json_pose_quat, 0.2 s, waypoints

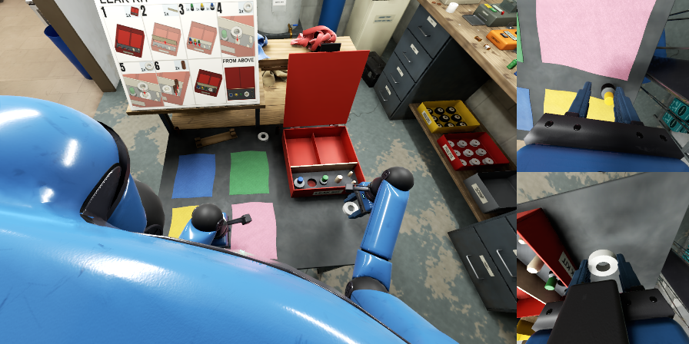R 484 -159 82, -11 18 -98, -87 -49 0, 51. L 191 200 90, 4 -5 -100, -86 -51 -1, 42. Base. Head 26 60. Camera 90 29 825, 45 22 -87, 44 -90 0
{"right": {"position": [0.484, -0.159, 0.082], "rotation": [0.052, -0.859, 0.500, 0.092], "gripper": 0.051}, "left": {"position": [0.191, 0.200, 0.090], "rotation": [0.012, 0.868, -0.495, 0.032], "gripper": 0.042}, "base": [0.000, 0.000, 0.000], "head": [0.451, 1.050]}

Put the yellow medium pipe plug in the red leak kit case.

{"right": {"rotation": [0.052, -0.860, 0.500, 0.092], "gripper": 0.040}, "left": {"position": [0.165, 0.213, 0.089], "rotation": [0.003, 0.867, -0.498, 0.004]}, "head": [0.449, 1.050]}
